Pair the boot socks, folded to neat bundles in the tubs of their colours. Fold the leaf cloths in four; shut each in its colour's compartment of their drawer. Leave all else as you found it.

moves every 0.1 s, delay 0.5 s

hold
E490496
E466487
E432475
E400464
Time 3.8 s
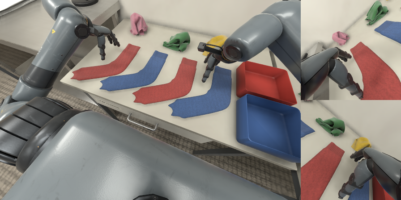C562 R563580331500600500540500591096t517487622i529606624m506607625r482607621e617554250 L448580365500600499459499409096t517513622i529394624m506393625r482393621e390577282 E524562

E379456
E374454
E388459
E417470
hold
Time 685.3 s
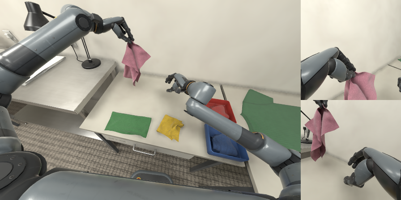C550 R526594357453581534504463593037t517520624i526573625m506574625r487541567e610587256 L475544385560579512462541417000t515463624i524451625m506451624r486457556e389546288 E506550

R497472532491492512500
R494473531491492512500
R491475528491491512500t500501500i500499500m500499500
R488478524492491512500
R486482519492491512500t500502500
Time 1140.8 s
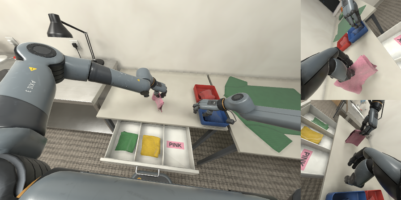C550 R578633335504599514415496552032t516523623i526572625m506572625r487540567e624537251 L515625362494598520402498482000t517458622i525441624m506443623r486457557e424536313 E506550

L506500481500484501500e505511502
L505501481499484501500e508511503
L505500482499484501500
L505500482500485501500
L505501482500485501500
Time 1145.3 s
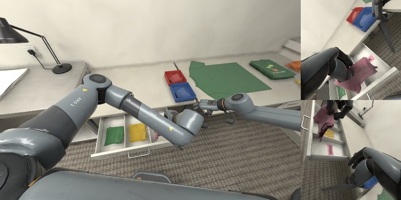C550 R578633334504599514415496552032t516523623i526572625m506572625r487540567e624537249 L525627311481598489514492401000t515458622i525441624m506443623r486457557e451561313 E506550

hold
hold
hold
hold
hold
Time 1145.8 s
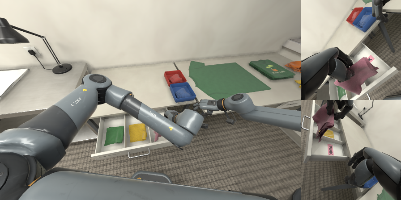C550 R578633335504599515415496552032t516523623i526572625m506572625r487540567e624537250 L525627312481598490514492401000t515458622i525441624m506443623r486457557e451561314 E506550

hold
hold
hold
hold
hold
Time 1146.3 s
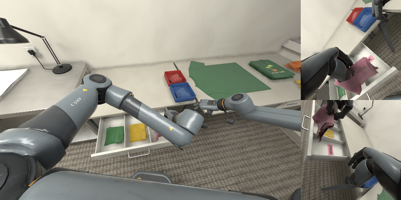C550 R578633335504599515415496552032t516523623i526572625m506572625r487540567e624537251 L525627312481598490514492401000t515458622i525441624m506443623r486457557e451561314 E506550

hold
hold
hold
hold
hold
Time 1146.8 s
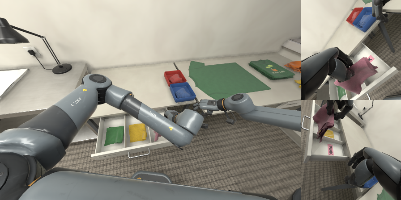C550 R578633335504599515415496552032t516523623i526572625m506572625r487540567e624537251 L525627312481598490514492401000t515458622i525441624m506443623r486457557e451561314 E506550

hold
hold
hold
hold
hold
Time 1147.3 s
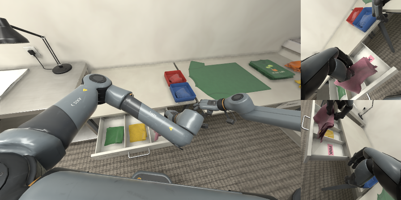C550 R578633335504599515415496552032t516523623i526572625m506572625r487540567e624537251 L525627312481598490514492401000t515458622i525441624m506443623r486457557e451561314 E506550

hold
hold
hold
hold
L501500495e502496501
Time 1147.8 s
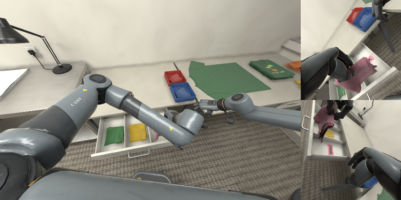C550 R578633335504599515415496552032t516523623i526572625m506572625r487540567e624537251 L525627312481598490514492401000t515458622i525441624m506443623r486457557e451561314 E506550

L502501490499499500500e505494501
L502501485498499499500e507492501
L503501483497499499500e509489501
L503502482497499500500e511488501
L503503483497498500500e512485501
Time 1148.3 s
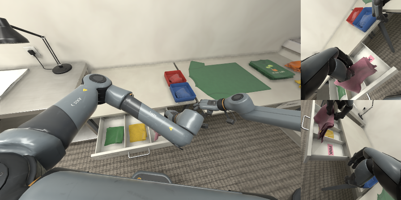C550 R578633335504599515415496552032t516523623i526572625m506572625r487540567e624537250 L525627312482598490514492401000t515458622i525441624m506442623r486457557e451561314 E506550

L503504485497498499500e512487500
L503505486497498499500e509496499
L502506486497499499500e504503499
L502507487496499499500
L503509488495499499500
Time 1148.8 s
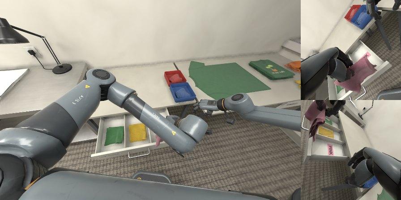C550 R578633335504599515415496552032t516523623i526572625m506572625r487540567e624537251 L527628303483597485515488402000t515458622i525441624m506443623r486457557e456556315 E506550

L503511489495499499500
L503513490495499499500
L503515491494500499500
L502517493494500499500
L501517496494500498500
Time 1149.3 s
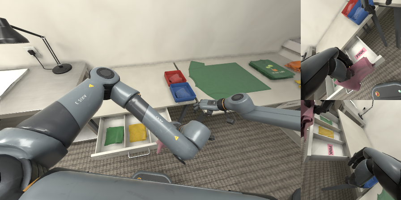C550 R578633335504599515415496552032t516523623i526572625m506572625r487540567e624537251 L528631295485597479518482403000t515458622i525441624m506443623r486457557e460555314 E506550

L500516499494500498500
L499516500493499498500
L499516501493500499500
L500514501494500499500
L500511501496500499500
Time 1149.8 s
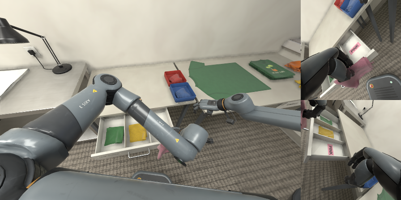C550 R578633335504599515415496552032t516523623i526572625m506572625r487540567e624537251 L530639290487594469518472406000t515458622i525441624m506443623r486457557e460561313 E506550

L500508500497500499500
hold
hold
hold
L500500500
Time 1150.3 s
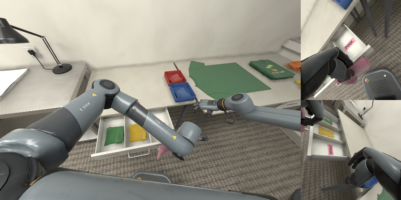C550 R578633335504599515415496552032t516523623i526572625m506572625r487540567e624537250 L530647290489590458518460410000t515458622i525441624m506443623r486457557e457566312 E506550

hold
hold
hold
hold
hold
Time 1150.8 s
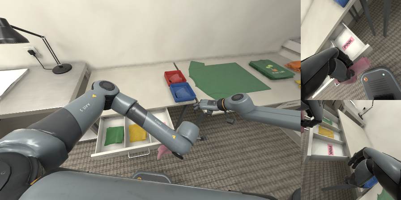C550 R578633335504599515415496552032t516523623i526572625m506572625r487540567e624537251 L530649290489589456518459411000t515458622i525441624m506443623r486457557e456567312 E506550

hold
hold
hold
hold
L499503501
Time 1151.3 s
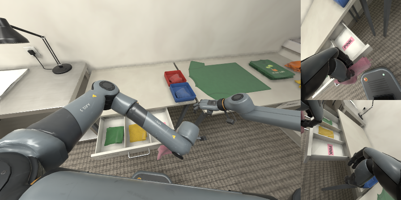C550 R578633335504599515415496552032t516523623i526572625m506572625r487540567e624537251 L530649290489589457518459411000t515458622i525441624m506443623r486457557e456567312 E506550

L499507502e500500500
L498511504e499501500
L498512505499499499500e498504499
L498512506
L497511507500500499500
L497510508500500499500
L498508509500499499500
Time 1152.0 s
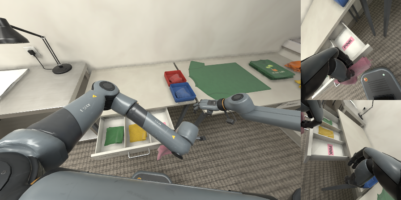C550 R578633335504599515415496552032t516523623i526572625m506572625r487540567e624537251 L530650291489589456518459411000t515458622i525441624m506443623r486457557e456567312 E506550

L498506510501499498500
L498506511
L497505511501500499500
L496505512502499499500
L497504513
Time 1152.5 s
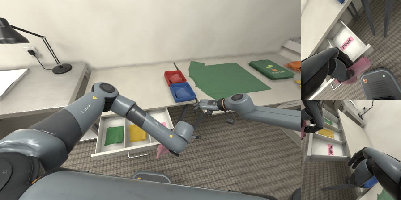C550 R578633335504599515415496552032t516523623i526572625m506572625r487540567e624537251 L529657294491589456518458411000t515458622i525441624m506443623r486457557e455569312 E506550

L497504514501499499500
L497504514501499498500
L497504513502500498500
L497503513e498497501
L497503513501499499500e498497501
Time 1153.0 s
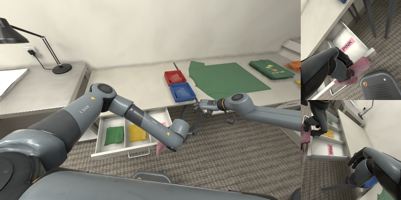C550 R578633335504599515415496552032t516523623i526572625m506572625r487540567e624537251 L528660300494590457518459411000t515458622i525441624m506443623r486457557e452570312 E506550

L498504513e497498501
L497504512501499499500
L497503513
L497503513500500499500
L497504512500500499500
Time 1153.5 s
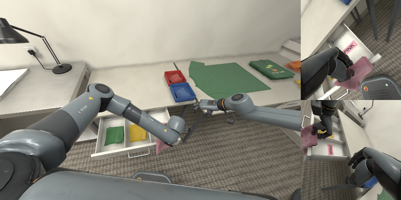C550 R578633335504599515415496552032t516523623i526572625m506572625r487540567e624537250 L526662307496591459517461410000t515458622i525441624m506443623r486457557e450570312 E506550

L497504513501499499500
L497503513501499499500
L497503512
L497503511501500499500
L498503510
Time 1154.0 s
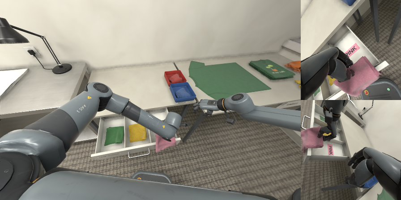C550 R578633335504599515415496552032t516523623i526572625m506572625r487540567e624537250 L525664314498592460518461410000t515458622i525441624m506443623r486457557e449569312 E506550

L498502508501500499500
L499501505
hold
L500500501
hold
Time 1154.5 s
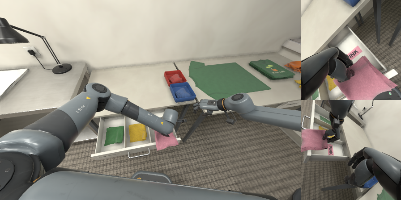C550 R578633335504599515415496552032t516523623i526572625m506572625r487540567e624537250 L523666321500592461518462409000t515458622i525441624m506443623r486457557e447570312 E506550

hold
hold
hold
hold
L498501502
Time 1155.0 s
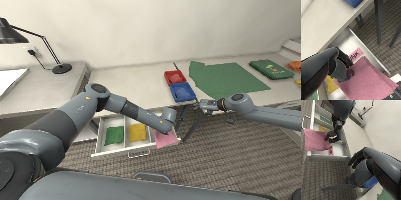C550 R578633335504599515415496552032t516523623i526572625m506572625r487540567e624537250 L523667324501593462518463409000t515458622i525441624m506443623r486457557e446570312 E506550

L497503504499499499500
L495505507
L494506509
L494506509500500499500
L495507508e498499500
L495508508
L496508507500499499500
L497509506
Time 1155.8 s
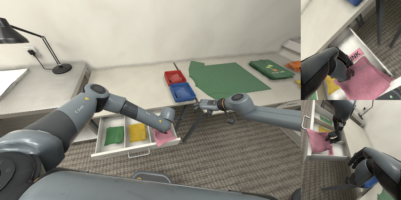C550 R578633335504599515415496552032t516523623i526572625m506572625r487540567e624537250 L522668326502592461518462409000t515458622i525441624m506443623r486457557e446571312 E506550

L497510507
L497511506
L498511506501500499500
L498511505
L498511504500500499500
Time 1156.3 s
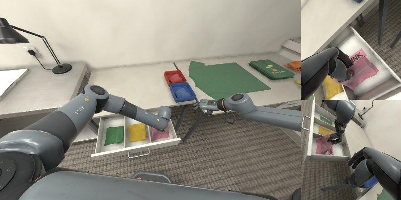C550 R578633335504599515415496552032t516523623i526572625m506572625r487540567e624537251 L519672330503592461518461410000t515458622i525441624m506443623r486457557e445572311 E506550

L498511504
L498511505499499499500
L498512505
L498512505
L498511505500500499500
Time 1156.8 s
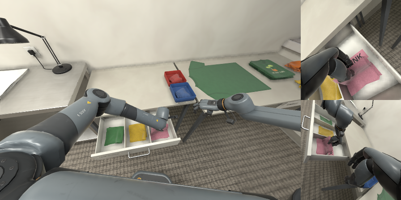C550 R578633335504599515415496552032t516523623i526572625m506572625r487540567e624537250 L518678333504592462518462409000t515458622i525441624m506443623r486457557e445575310 E506550

L499509506
L499508507499499499500
L498508508e506502499
L498507510500500499500
L498506511500500499500
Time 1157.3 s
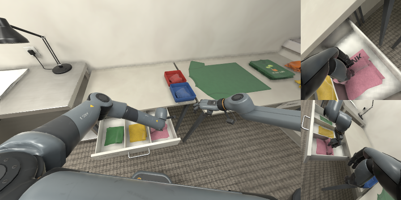C550 R578633335504599515415496552032t516523623i526572625m506572625r487540567e624537250 L517685336506592460518460410000t515458622i525441624m506443623r486457557e447579308 E506550

L498506511
L498505511499500499500
L498503512
L498502512
L499502510
